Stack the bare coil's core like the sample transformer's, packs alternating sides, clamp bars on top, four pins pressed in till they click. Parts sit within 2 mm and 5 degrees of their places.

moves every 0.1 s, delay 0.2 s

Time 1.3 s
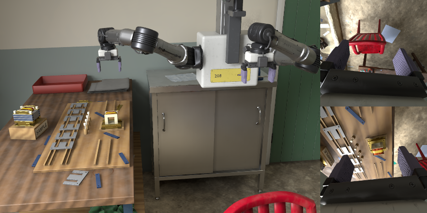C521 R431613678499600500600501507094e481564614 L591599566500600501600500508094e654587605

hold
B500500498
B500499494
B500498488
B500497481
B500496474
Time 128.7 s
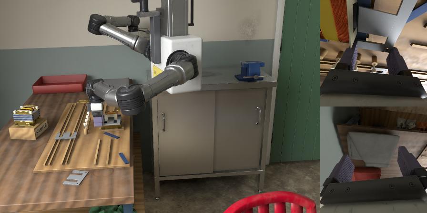C521 R449613837500600501535501406094e402564770 L421667632500600500511500401063e468615566

L500501505
L500500505
L500500505
L500499505
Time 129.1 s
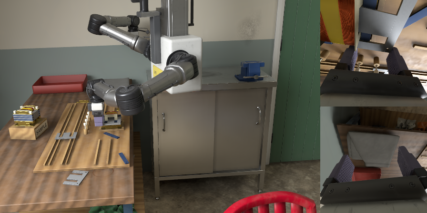C521 R449613837500600501535501406094e402564770 L421667634500600500511500401063e467615567

L500499505
L500499506
L499500506
L500500506
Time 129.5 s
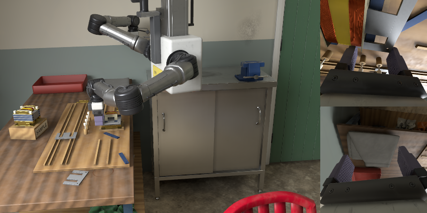C521 R449613837500600501535501406094e402564770 L421667636500600500511500401063e466615568

L500499505
L500499505
L499500505
L499500505
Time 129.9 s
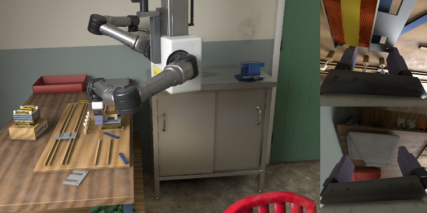C521 R449613837500600501535501406094e402564770 L421667638500600500511500401063e464616569

L499500505
hold
hold
L500499500
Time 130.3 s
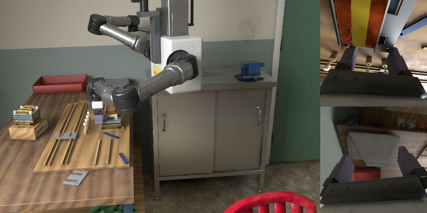C521 R449613837500600501535501406094e402564770 L420667640500600500511500401063e463616571

hold
L500500501500500500514
L500500501500500500506
hold
L500499500
hold
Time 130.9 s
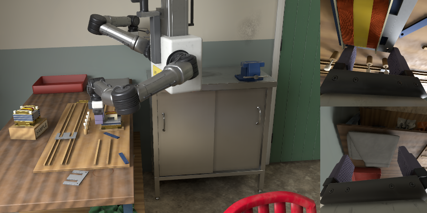C521 R449613837500600501535501406094e402564770 L420667641500600500511500401075e463616571

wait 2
L500499500
L501497500
L501496500
L500495500
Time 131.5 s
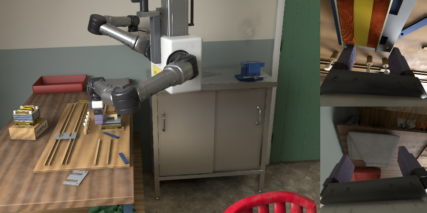C521 R449613837500600501535501406094e402564770 L420667641500600500511500401069e463616571

hold
L500498500
hold
hold
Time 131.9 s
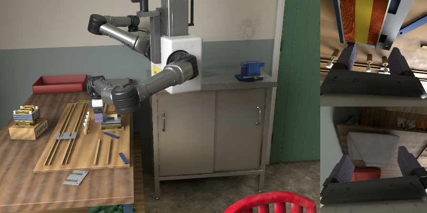C521 R449613837500600501535501406094e402564770 L421665640500600500511500401069e463615571

L499500508500501500525
L501499515
L511500514500501500500
L522500507
L529500501502500500500e509499491
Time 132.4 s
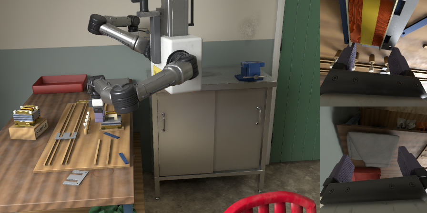C521 R449613837500600501535501406094e402564770 L421665644500600500510500400077e461615573

L529499500504500500500
L521499499507500500500
L512499497508500500500
L505502496507500500500
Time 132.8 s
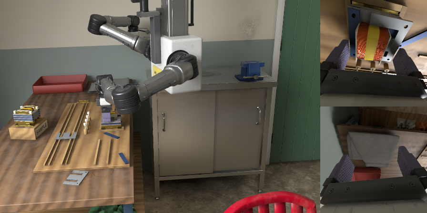C521 R449613837500600501535501406094e402564770 L431665645500600502509502400094e464615570

L502505498504500500500
L500506501502500500500
L499503504
L499502505499500500500
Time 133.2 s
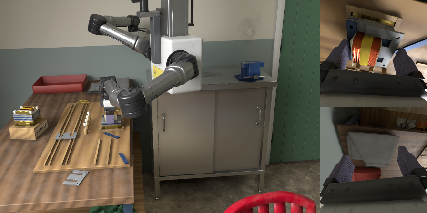C521 R449613837500600501535501406094e402564770 L434666644499599511509511401094e470618565

L499501507497500500500
L499502508494500500500
L499503508492500500500
L499503507493500499500
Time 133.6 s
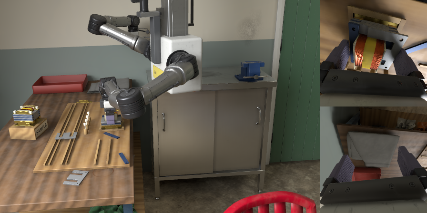C521 R449613837500600501535501406094e402564770 L434667646500599510509510401094e468618567

L500502505495500499500
L500501503
L500500502
hold
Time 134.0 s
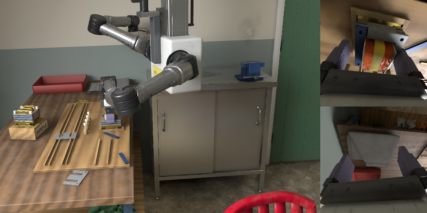C521 R449613837500600501535501406094e402564770 L434668649501600500509500400094e462618572

L500499500
L500495498
L500490496
L500483496
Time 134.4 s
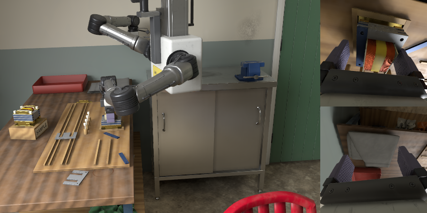C521 R449613837500600501535501406094e402564770 L434667649501600500509500400094e462617572

L501480497
L501481499
L500486500
L500493500
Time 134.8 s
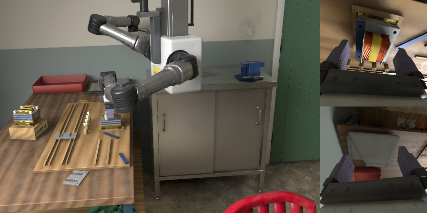C521 R449613837500600501535501406094e402564770 L434660648500600500510500400094e462613571

hold
hold
L501496494500502500460
L502492487500505500460
L505492475500511500460
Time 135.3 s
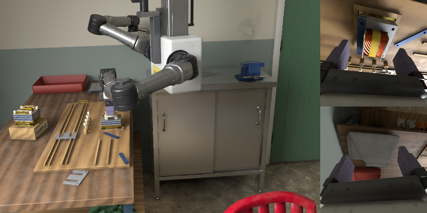C521 R449613837500600501535501406094e402564770 L434658648501600500509500400094e462612570

L509496465500517500500
L512500455500522500500
L512503449499525500460e545493468
L513506447499526500460e549495470
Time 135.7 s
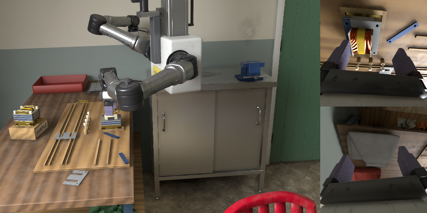C521 R449613837500600501535501406094e402564770 L436655639500600501495501400086e469610564

L513508447500526500462e551497474
L514509448500526500500e553498476
L514509448500526500500e551496481
L513509449499526500500
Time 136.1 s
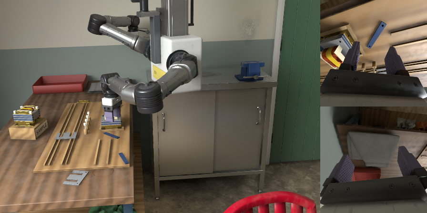C521 R449613837500600501535501406094e402564770 L441658618500600500460500409054e490608552

L512509450499526500500
L511511450500525500500
L511513450500525500500
L510515455500523500500
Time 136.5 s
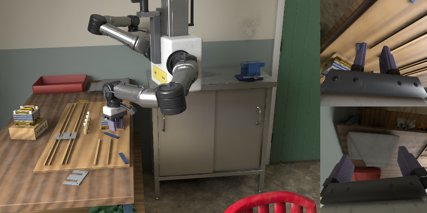C521 R449613837500600501535501406094e402564770 L447661597500600500429500429030e510607545

L509515464499519500500
L505513477499512500500
L503512486500506500500
L501508494
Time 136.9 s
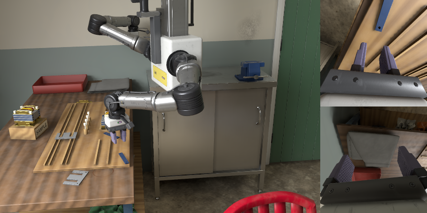C521 R449613837500600501535501406094e402564770 L452668577500600500410500457030e526607544

hold
hold
hold
hold
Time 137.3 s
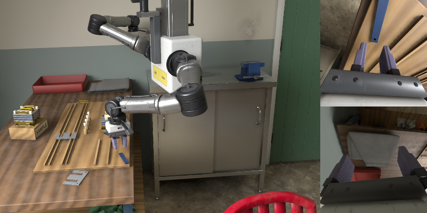C521 R449613837500600501535501406094e402564770 L453670575500600500408500460030e527608544

L499508501
L499516501
L499520502
L499517501
L500511501
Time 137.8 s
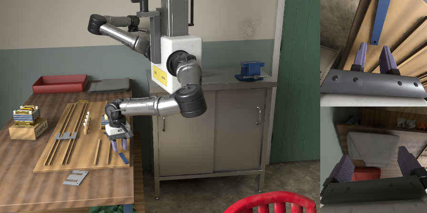C521 R449613837500600501535501406094e402564770 L453675575500600500408500460030e526609544

hold
L500500500
hold
hold
hold
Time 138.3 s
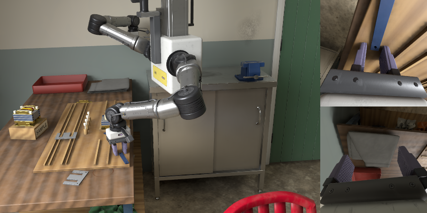C521 R449613837500600501535501406094e402564770 L452678575500600500409500460030e525610544

L500500500500501500470
hold
hold
hold
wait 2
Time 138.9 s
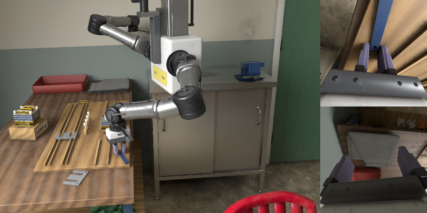C521 R449613837500600501535501406094e402564770 L452678575500600500408500460016e525610544

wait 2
L500494500e501494499
L499487502500499500500
L495483510499495500500
L491483519499490500500
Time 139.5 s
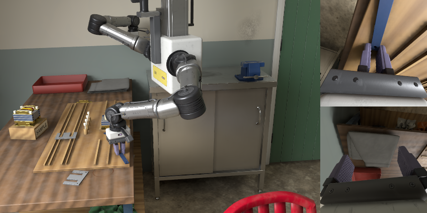C521 R449613837500600501535501406094e402564770 L452678575500600500408500460015e525610544

L484484530500483500500
L480484537500477500500
L478486542500474500500
L477487545500473500500
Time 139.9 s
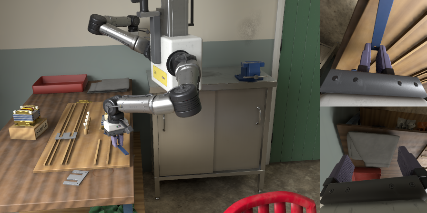C521 R449613837500600501535501406094e402564770 L449671582500600499415500448015e519609544

L476489547501473500500e452502513
L475491547501472500500e450501517
L474491547500472500500e450503520
L474491548500472500500e450504524
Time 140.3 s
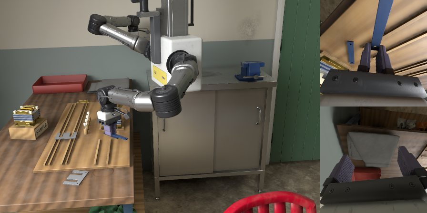C521 R449613837500600501535501406094e402564770 L439665600500600499440500420015e501610548

L474491548500472500500e452503526
L475492546500473500500e454501529
L478494542500475501500e460502529
L483497537500478501500e468504526
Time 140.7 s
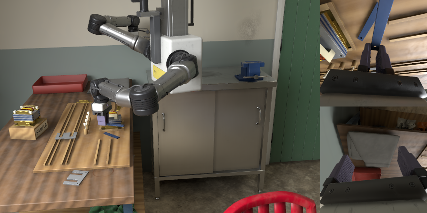C521 R449613837500600501535501406094e402564770 L427661622501600500481500402015e475611560

L489501527500485500500e478504519
L494505518501492500500e487503512
L498509510e493505508
L502511505500499500500
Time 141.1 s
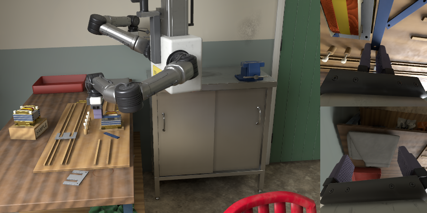C521 R449613837500600501535501406094e402564770 L420660635500600499506499400015e466612567

L503508503
L501503501
hold
hold
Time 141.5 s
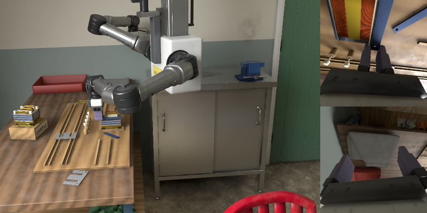C521 R449613837500600501535501406094e402564770 L420664638500600500509500400015e464614569

L501502501
L502504501
L502505501
L501505501
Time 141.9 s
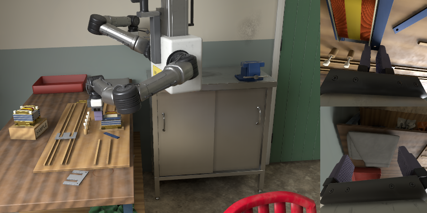C521 R449613837500600501535501406094e402564770 L420665638500600500509500400015e464615569

hold
hold
hold
L500500500500500500540
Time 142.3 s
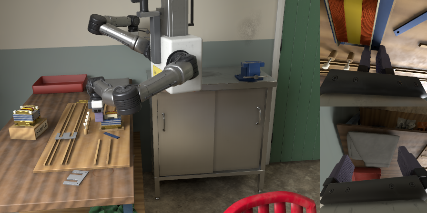C521 R449613837500600501535501406094e402564770 L421666638500600500509500400015e464616570

L500499500500500500540
L500499500500500500540
L499497500500500500540
L498492499500500500540
L496487499500501500540
L494486498500506500540
L493486497500513500536
